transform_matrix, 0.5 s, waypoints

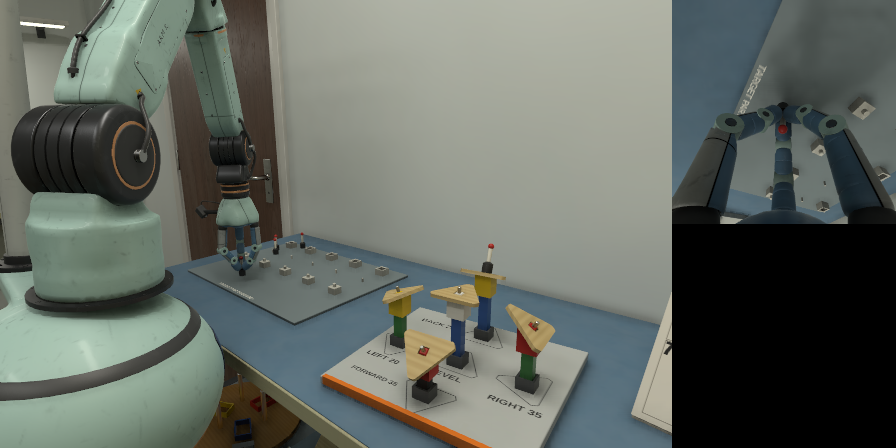R 316 234 48, 0 0 -100, 100 0 0, 2, tips 0 -11 147, 8 3 147, -7 3 147. Base. Camera -153 -591 348, 66 72 -23, 73 -68 -4
matrix: 0.004 1.000 -0.003 0.316 1.000 -0.004 0.000 0.234 0.000 -0.003 -1.000 0.048; gripper: 0.002; thumb: 0.000 -0.011 0.147; index: 0.008 0.003 0.147; middle: -0.007 0.003 0.147
base: 0.000 0.000 0.000

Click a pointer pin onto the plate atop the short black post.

matrix: 0.004 1.000 -0.012 0.319 1.000 -0.004 -0.002 0.164 -0.002 -0.012 -1.000 0.098; gripper: 0.001; thumb: 0.000 -0.009 0.147; index: -0.001 0.001 0.142; middle: 0.001 0.001 0.142
